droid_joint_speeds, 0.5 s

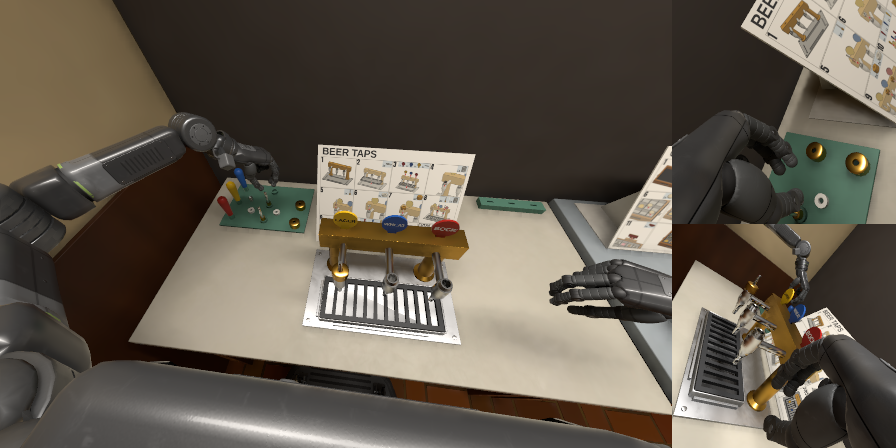R joints 107 114 -112 112 142 -71 -84, 252 -386 222, 14 38 -91, 31 86 40, 26, tips 15 26 124, 24 67 126, 7 68 126, -10 40 66, -21 39 60. L joints 77 59 -79 90 93 -53 -16, 533 268 179, 0 -1 -100, -72 69 -1, 20, tips 15 -29 125, 24 -64 125, 7 -64 126, -10 -40 66, -21 -39 59. Torso joints 323. Base. Head 7 52. Camera 75 8 626, 60 7 -80, 12 -99 0

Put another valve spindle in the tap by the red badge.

[0.00, 0.00, 0.00, 0.00, 0.00, 0.00, 0.00, 0.73, 0.000, 0.000, 0.000, 0.000, 0.000, 0.000, 0.000, 0.000, 0.000, 0.000, 0.000, 0.000, 0.000, 0.000, 0.000, -0.14, -0.23, -0.01, -0.63, 0.19, 0.13, -0.44, 0.79, 0.000, 0.000, 0.000, 0.000, 0.000, 0.000, 0.000, 0.000, 0.000, 0.000, 0.000, 0.000, 0.000, 0.000, 0.000, 0.001, 0.000, 0.000, 0.000, 0.00, 0.00]
